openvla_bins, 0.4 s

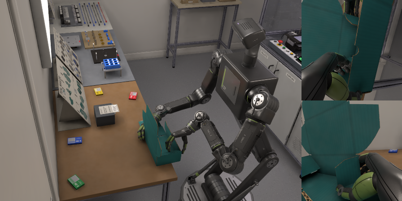R -8 217 1821, 3 92 -39, -79 -22 -58, 57, tips 32 18 123, 21 90 125, 4 91 125, -12 85 122, -27 87 109. L 134 265 1698, -16 99 4, 98 17 -8, 54, tips 15 -12 124, 21 -81 125, 4 -82 125, -12 -81 122, -27 -84 109. Base. Camera 1278, 4 -80 -60

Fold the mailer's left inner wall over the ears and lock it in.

128 128 128 128 128 128 187 128 128 128 128 128 128 128 128 128 128 128 128 128 128 128 140 132 125 125 138 138 216 128 142 128 128 114 128 128 110 127 128 114 128 127 116 125 128 128 128
